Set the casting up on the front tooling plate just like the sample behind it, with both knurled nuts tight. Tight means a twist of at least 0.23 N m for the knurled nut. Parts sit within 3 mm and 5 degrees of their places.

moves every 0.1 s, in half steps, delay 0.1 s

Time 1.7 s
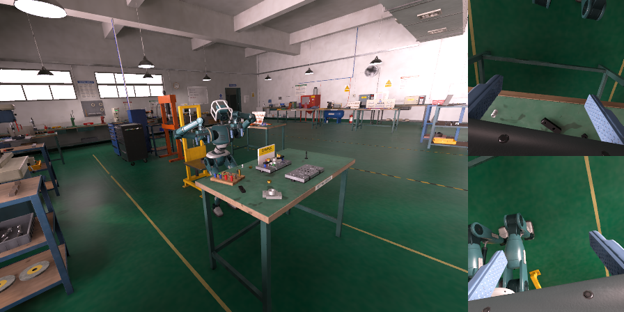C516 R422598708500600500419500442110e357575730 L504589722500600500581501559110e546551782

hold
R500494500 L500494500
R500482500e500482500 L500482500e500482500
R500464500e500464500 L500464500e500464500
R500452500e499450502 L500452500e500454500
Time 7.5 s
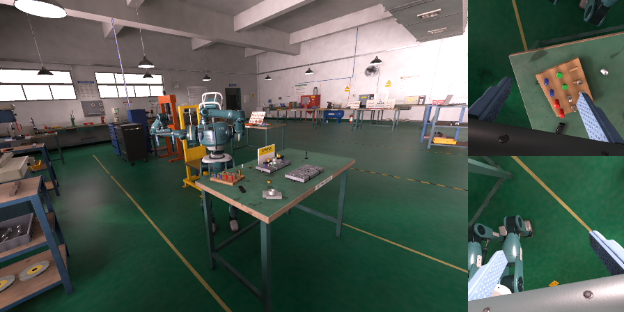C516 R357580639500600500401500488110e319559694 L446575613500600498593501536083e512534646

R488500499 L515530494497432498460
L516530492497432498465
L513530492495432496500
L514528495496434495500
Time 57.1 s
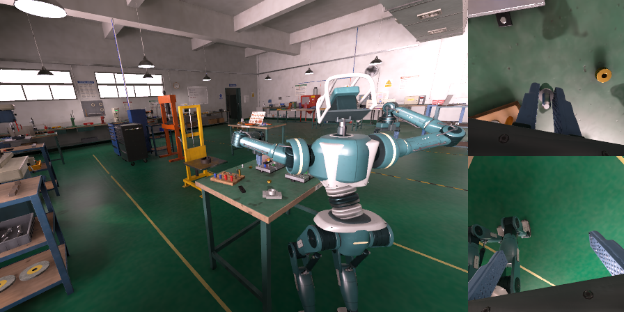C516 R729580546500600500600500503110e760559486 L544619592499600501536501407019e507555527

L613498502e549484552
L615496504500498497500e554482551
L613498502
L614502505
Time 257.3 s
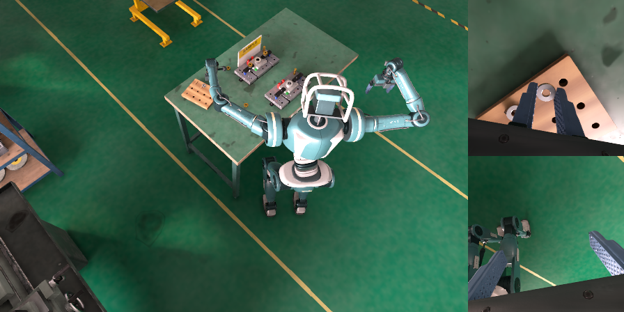C564 R707851528500600500600500507110e741830470 L471902578500600501515501401024e486845504

L602456509498498499500
L604470509498496499500
L610480511
L609488513500498500500
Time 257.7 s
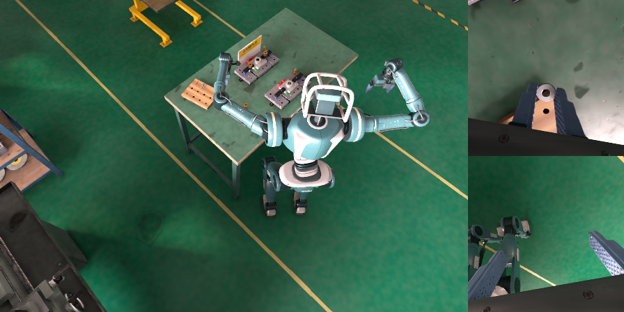C564 R707851528500600500600500508110e741830470 L492894580500600500517500401024e486842505

L613492514501498498500
L611496514
L611498514498498499500e535490539
L611498514500496500500
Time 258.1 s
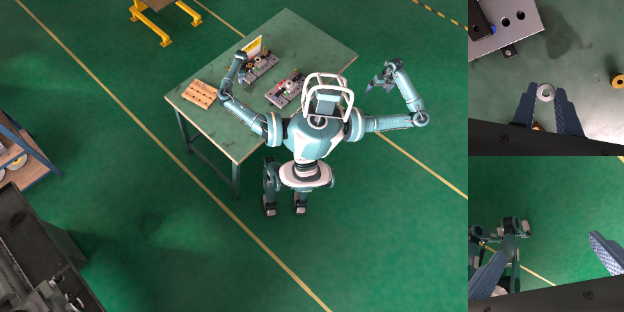C564 R707851528500600500600500508110e741830470 L516893582500600501518501402024e491841510

L608494514
L609494513500498500500
L612494510498498499500
L613494511
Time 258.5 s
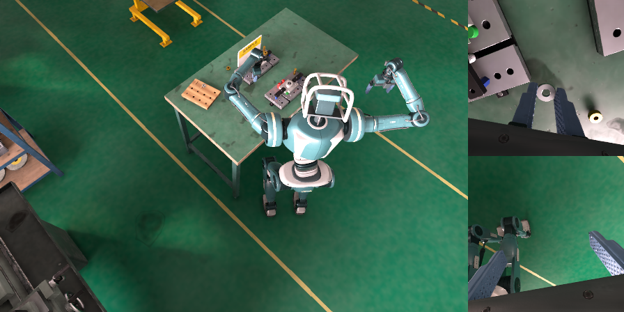C564 R707851528500600500600500507110e741830470 L539892585499600500521501402024e500839519

L612492515501496498500
L611494517
L609494516
L612496512500498500500
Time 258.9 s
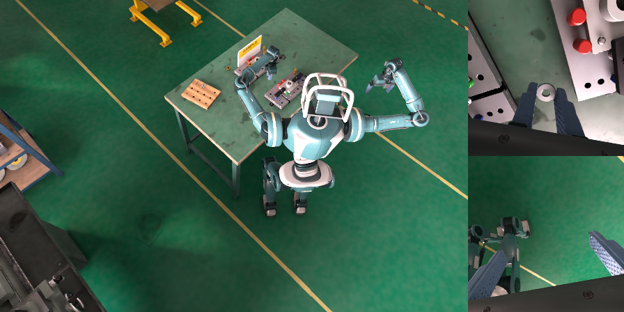C564 R707851528500600500600500508110e741830470 L563890588500600500523500403024e514839529

L615498512
L612498512501498498500
L609496513501496498500
L608496511
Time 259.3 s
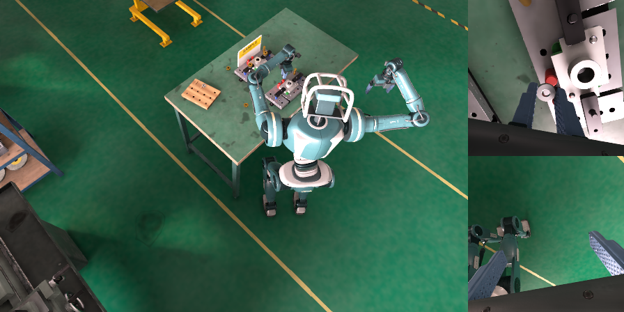C564 R707851528500600500600500508110e741830470 L587890591500600500524500403024e532838536

L602498512
L576512509
L545524506502498501500
L517522504
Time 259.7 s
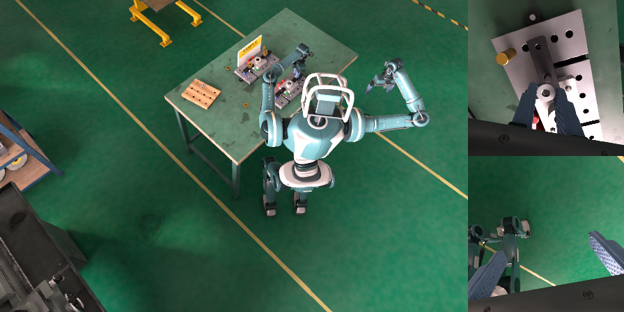C564 R707851528500600500600500508110e741830470 L605891592500600500526500403024e553839538

hold
hold
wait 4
L503500500
hold
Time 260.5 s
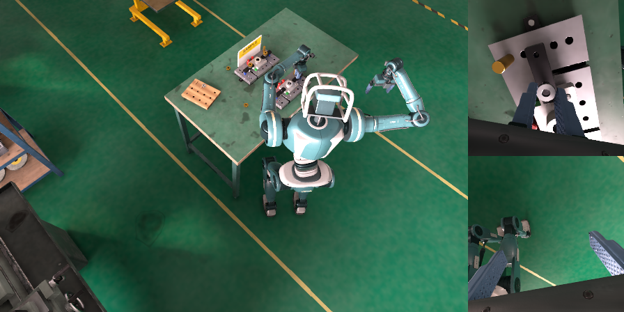C564 R707851528500600500600500507110e741830470 L606893593500600501526501404024e555840538

L502502501
L502506501
L500508500
L500510500
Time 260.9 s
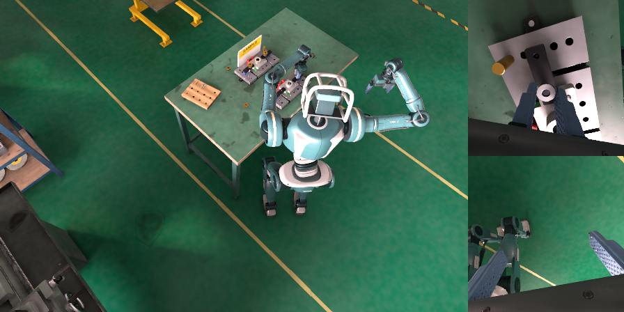C564 R707851528500600500600500508110e741830470 L607893593500600501526501404024e556840538

L499510502
L500510500
L500510500
L500510500
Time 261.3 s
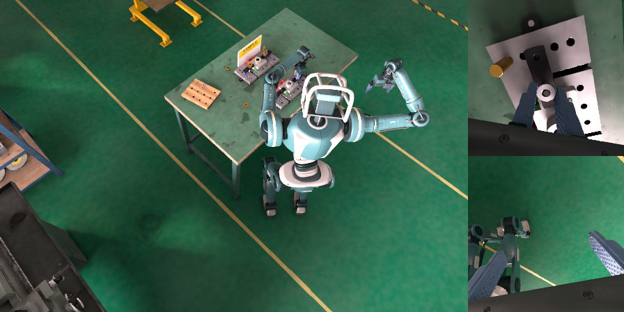C564 R707851528500600500600500508110e741830470 L607895593500600501526501404024e556841538

L502508501
L502506501
L500502500
hold
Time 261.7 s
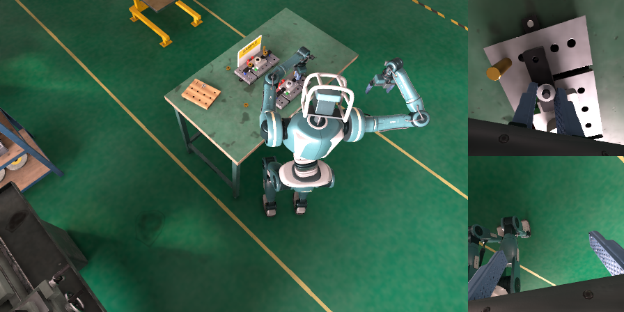C564 R707851528500600500600500508110e741830470 L607897593500600501526501404024e556842538

hold
L500500500500500500515
L500500500500500500511
hold
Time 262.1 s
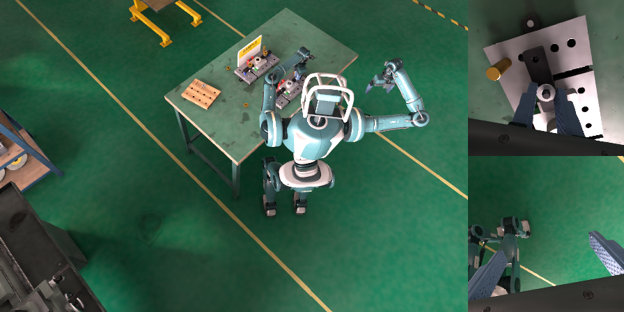C564 R707851528500600500600500508110e741830470 L607897593500600501526501404026e556842538

hold
L498498499
L490480499500496497500
L477464499500490497504
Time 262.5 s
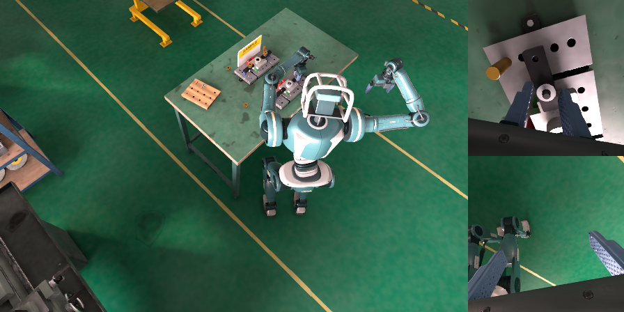C564 R707851528500600500600500508110e741830470 L607897593500600501526501404035e556842538

L442464498502474494500
L410478495504460493500
L386488496505452491500
L384494492505450491500
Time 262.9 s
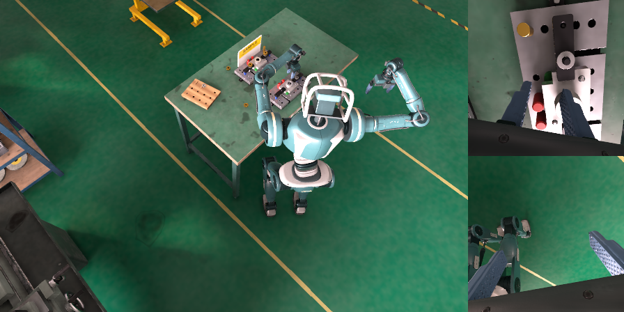C564 R707851528500600500600500508110e741830470 L593890592504600503546501411039e541839538

L384498492505450491500
L386502493505450491500
L386504493506450492500e403500453
L386504493508450494500e408498445
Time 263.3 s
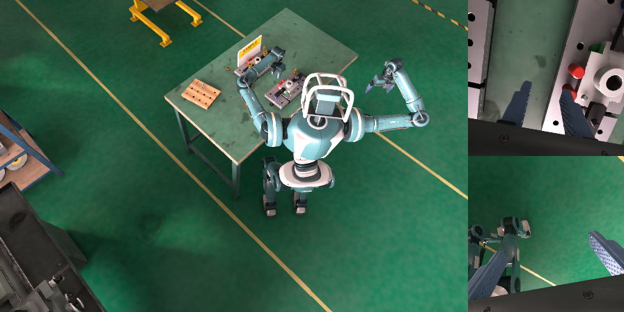C564 R707851528500600500600500507110e741830470 L568890591508599510576500434039e517840531

L389502493509450495500
L386504493509450495500
L386504496511452496500
L383506497510450498500
